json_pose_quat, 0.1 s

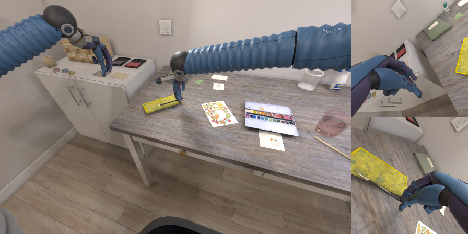R 726 256 66, -4 -8 -100, 89 46 -7, 2, tips 15 32 144, 24 48 143, 7 49 142, -9 36 58. L 632 572 222, 0 0 -100, -98 -20 0, 24, tips 15 -22 144, 23 -62 142, 6 -61 142, -9 -32 70. Camera 147 37 521, 67 29 -68, 35 -94 -5
{"right": {"position": [0.726, 0.256, 0.066], "rotation": [0.001, 0.520, 0.853, -0.044], "gripper": 0.002, "thumb": [0.015, 0.032, 0.144], "index": [0.024, 0.048, 0.143], "middle": [0.007, 0.049, 0.142], "ring": [-0.009, 0.036, 0.058]}, "left": {"position": [0.632, 0.572, 0.222], "rotation": [0.000, -0.775, 0.633, 0.001], "gripper": 0.024, "thumb": [0.015, -0.022, 0.144], "index": [0.023, -0.062, 0.142], "middle": [0.006, -0.061, 0.142], "ring": [-0.009, -0.032, 0.070]}}

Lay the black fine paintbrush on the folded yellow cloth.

{"right": {"position": [0.750, 0.293, 0.062], "rotation": [0.003, 0.452, 0.891, -0.038], "gripper": 0.000, "thumb": [0.016, 0.041, 0.144], "index": [0.023, 0.043, 0.140], "middle": [0.006, 0.045, 0.139]}, "left": {"index": [0.023, -0.061, 0.142]}}
